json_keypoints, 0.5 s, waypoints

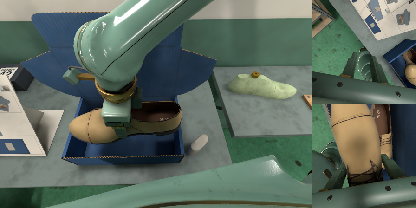R 306 34 214, 3 10 -99, 98 -17 2, 77. L 235 456 357, 17 1 -99, 49 -87 7, 30. Base. Head -12 57. Camera 122 -14 546, 53 -11 -84, -20 -98 0
{"right": {"points": [301.7, 22.5, 333.2, 257.9, 42.4, 212.9, 353.7, 25.7, 214.6]}, "left": {"points": [214.4, 455.0, 475.2, 247.0, 434.4, 358.8, 222.7, 478.0, 355.0]}, "base": [0.0, 0.0, 0.000], "head": [-0.202, 1.000]}

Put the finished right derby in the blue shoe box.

{"right": {"points": [294.2, 33.1, 223.5, 252.9, 53.2, 104.4, 339.0, 38.1, 104.1]}, "left": {"points": [214.1, 454.8, 475.2, 246.7, 434.2, 358.9, 222.4, 477.8, 355.1]}, "base": [0.0, -0.2, 0.000], "head": [-0.205, 0.998]}
